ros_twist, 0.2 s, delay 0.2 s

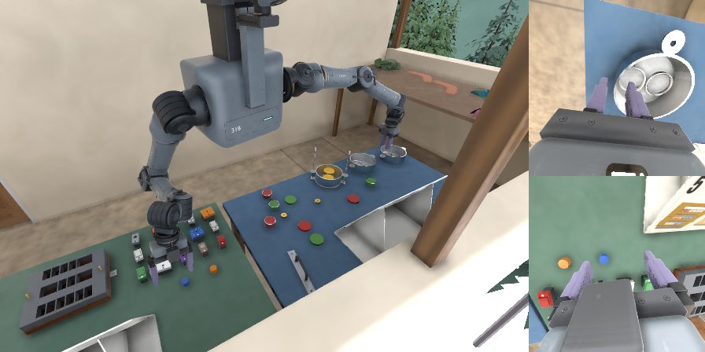R 249 -427 122, 17 -18 -97, -1 -98 18, 94. L 141 854 56, 0 -1 -100, 99 -16 0, 34. Base. Camera 797 -457 835, -65 46 -60, 59 81 -3

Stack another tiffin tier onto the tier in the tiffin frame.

right_twist: {linear: {x: 0.000, y: 0.000, z: 0.000}, angular: {x: 0.00, y: 0.00, z: 0.00}}
right_gripper: {position: 0.094}
left_twist: {linear: {x: 0.002, y: 0.003, z: -0.023}, angular: {x: 0.00, y: 0.00, z: 0.00}}
left_gripper: {position: 0.034}
cmd_vel: {linear: {x: 0.000, y: 0.000}, angular: {z: 0.00}}
